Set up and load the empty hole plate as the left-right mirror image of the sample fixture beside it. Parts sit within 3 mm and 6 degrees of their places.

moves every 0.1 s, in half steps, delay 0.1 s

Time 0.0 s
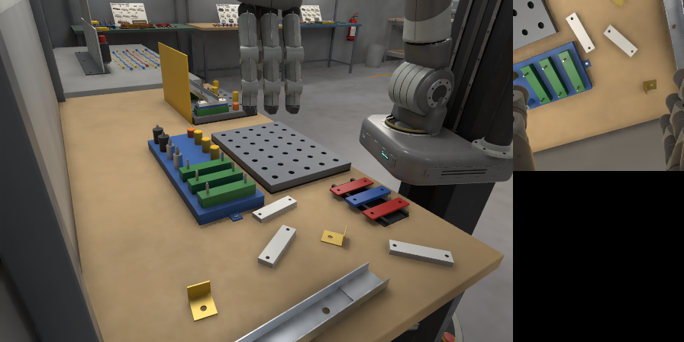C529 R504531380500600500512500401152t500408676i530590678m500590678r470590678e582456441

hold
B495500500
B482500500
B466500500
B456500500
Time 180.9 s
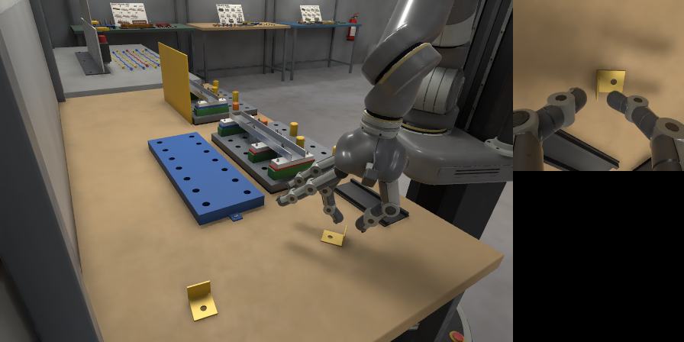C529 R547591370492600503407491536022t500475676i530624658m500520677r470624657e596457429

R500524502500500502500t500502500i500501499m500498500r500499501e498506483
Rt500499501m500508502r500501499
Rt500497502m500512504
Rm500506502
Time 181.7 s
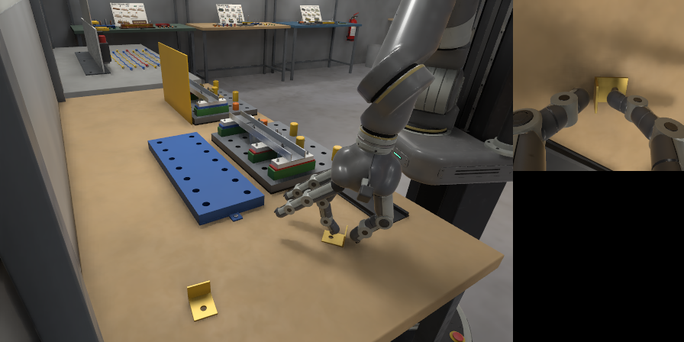C529 R547597370491600503407491536016t500479676i530624657m500519678r470624657e594459425

Rt500505500m500495500
Rt500505500m500495500
Rt500505500m500495500
Rt500505500m500495500
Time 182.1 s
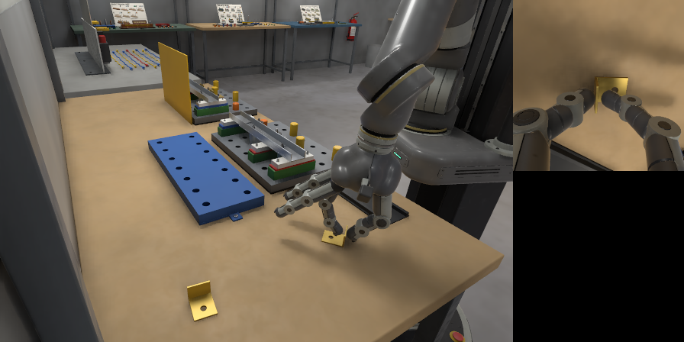C529 R547597370491600503407491536005t500485676i530624657m500513678r470624657e594459425

Rt500505500m500495500
Rt500501499m500498499
Rt500505497i500498502m500491495r500497502
R500482500t500510495i500494505m500483491r500493506
R500450500t500514493i500493506m500479489r500492506
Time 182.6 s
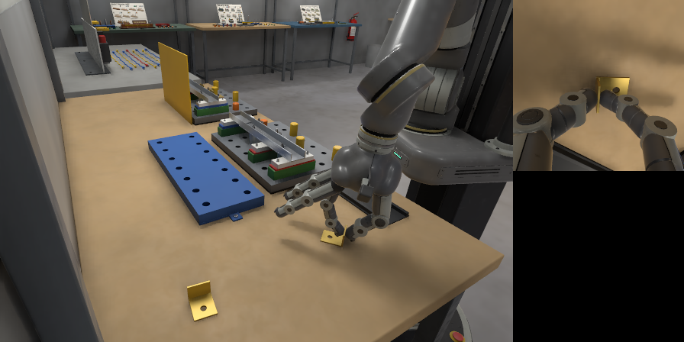C529 R547597370491600503407491536000t500487676i530624658m500510678r470623658e594459425

R497426512500506500500t500513494i500492506m500480490r500492506
R491418529500514500500i500492506r500492506
R484426548500526500500i500492506r500492505
R476442562500544498500i500492505r500492505
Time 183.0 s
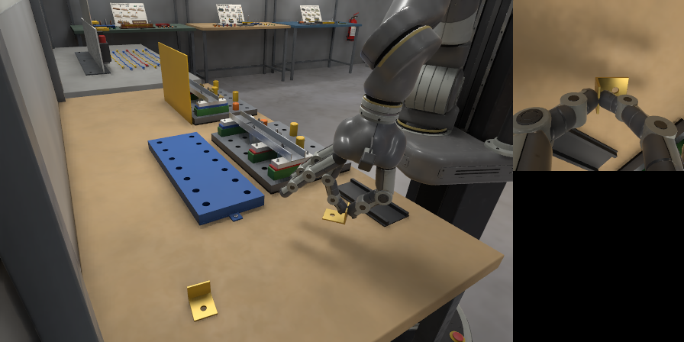C529 R546585372491600503408490539000t500488675i530616664m500509677r470615664e600455434

R472460571500556498500i500492505r500492505
R470474577502560499500i500493504r500492505
R471482583502560499500i500492504r500492505
R466488586502558500500r500491504
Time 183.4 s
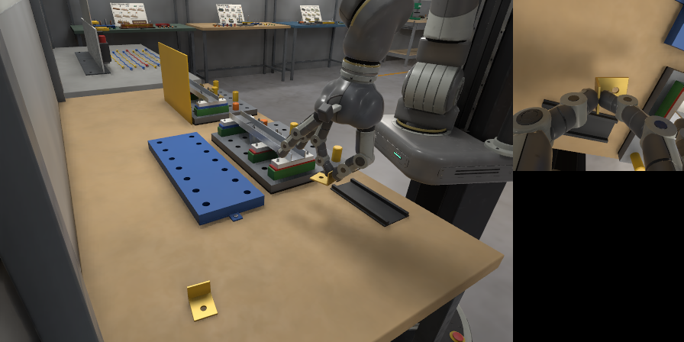C529 R540572388494600506432491573000t500488675i530605671m500509677r470604672e605453444

R466492586502558500500i500494503
R469494583502558500500i500494503r500496502
R469496581502558500500
R469498583502558500500
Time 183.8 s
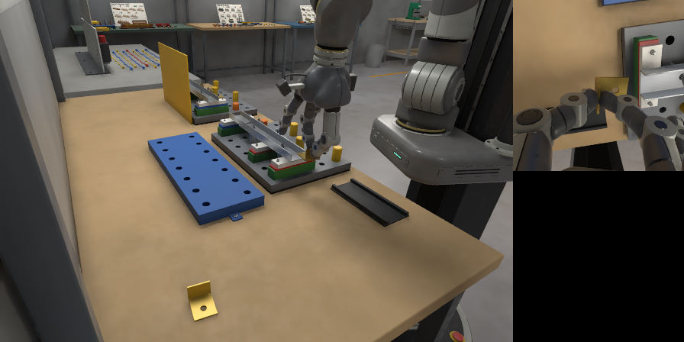C529 R533570408497600508471491595000t500488675i530598675m500509677r470595676e607452449

R469498583502558500500
R469498583500556500500
R469498583500556500500
R466498584502558500500
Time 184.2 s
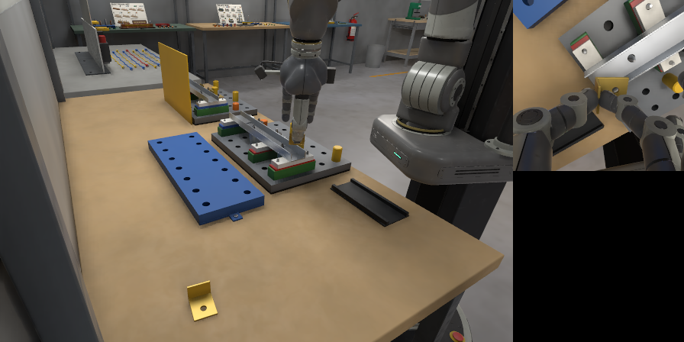C529 R527570424501600509511491599000t500488675i530595676m500509677r470595676e606452451

R467498582502558500500
R469500583502558500500
R469498583502558500500
R467498582502556500500
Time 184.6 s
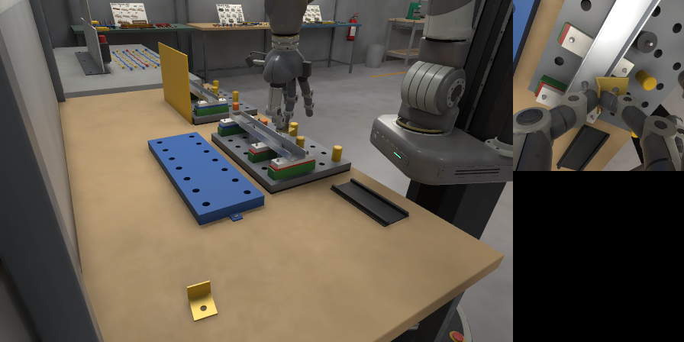C529 R519570445505600507558491581000t500488675i530595676m500509677r470595676e601453451

R471504573502550500500
R481520557500538500500
R489522536500524500500
R496510516
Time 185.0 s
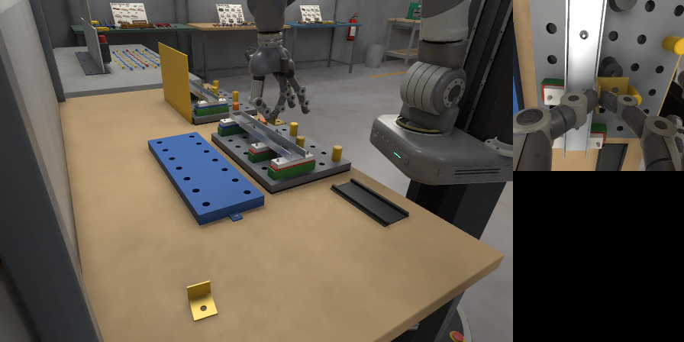C529 R513571461508600504584491553000t500488675i530595676m500509677r470595676e594454450

R500502502
hold
hold
R499504498504500499500
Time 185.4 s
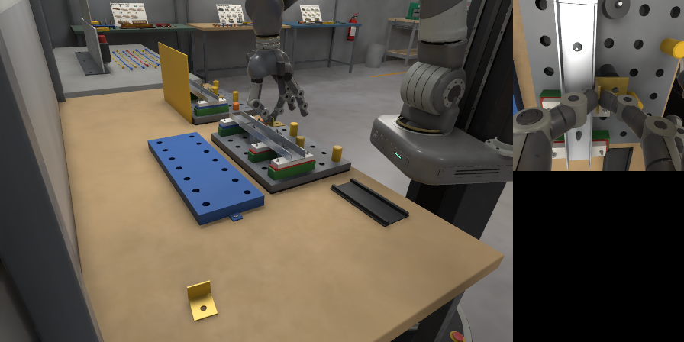C529 R513573463508600504586491550000t500488675i530595676m500509677r470595676e592455450

R499508496507500498500
R499510496503498497500
R498510500
R500514500500500500500
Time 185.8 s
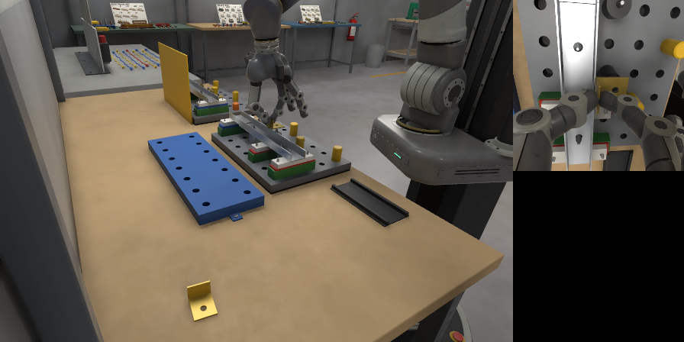C529 R512574462510599507586488550000t500488675i530595676m500509677r470595676e590455448

R500518500
hold
hold
hold
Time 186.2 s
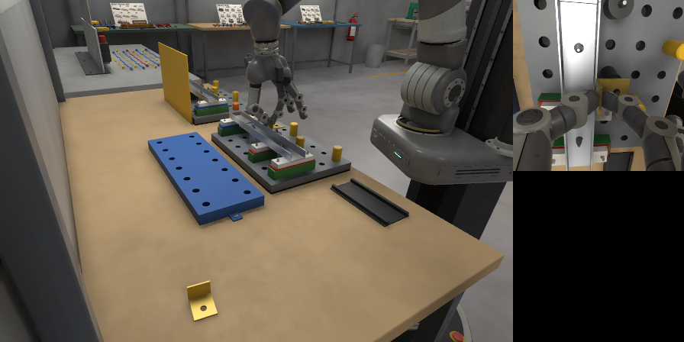C529 R512576462509599507586488550000t500490674i530595676m500510677r470595676e589456448

hold
R502490500
R500476498
R500480498
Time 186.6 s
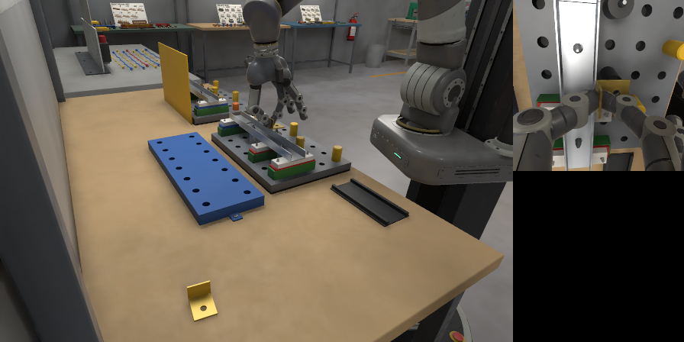C529 R512576462510599507586488550000t500491674i530595676m500507676r470595676e590456448

hold
R500500500
hold
hold
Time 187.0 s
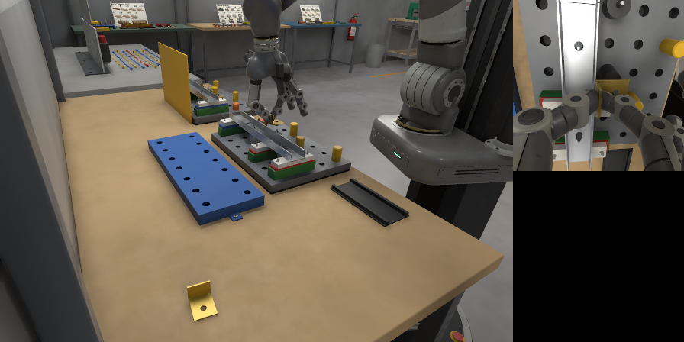C529 R512573462510599507586488550000t500491673i530595676m500505676r470595676e591455449

R497500503502502499500
R494504507504504499500
R497510505504502499500
R500514502
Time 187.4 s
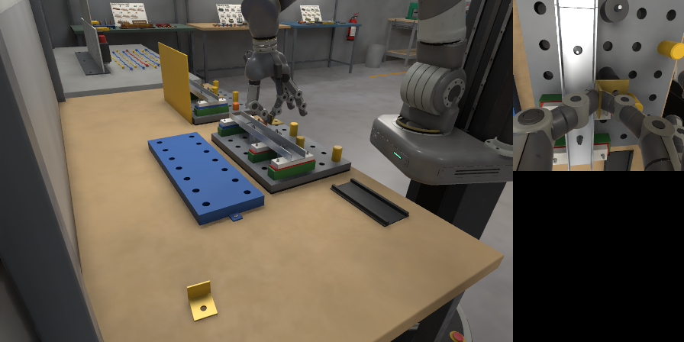C529 R512574463510599509587487548000t500491673i530595676m500505676r470595676e590455448

R500516500
R500516500
hold
R502504500
